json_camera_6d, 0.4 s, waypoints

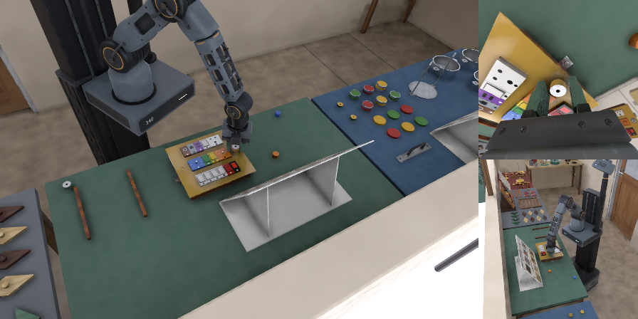R -12 -49 1124, -6 62 78, 99 11 -1, 36. Base. Camera 919, 6 -62 -78
{"arm": {"position": [-0.012, -0.049, 1.124], "rotation": [0.091, -0.776, 0.624, 0.994, 0.107, -0.012], "gripper": 0.036}, "base": [0.000, 0.000, 0.000]}

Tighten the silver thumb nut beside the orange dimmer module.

{"arm": {"position": [-0.012, -0.049, 1.124], "rotation": [-0.595, -0.653, 0.469, 0.801, -0.437, 0.408], "gripper": 0.036}, "base": [0.000, 0.000, 0.000]}
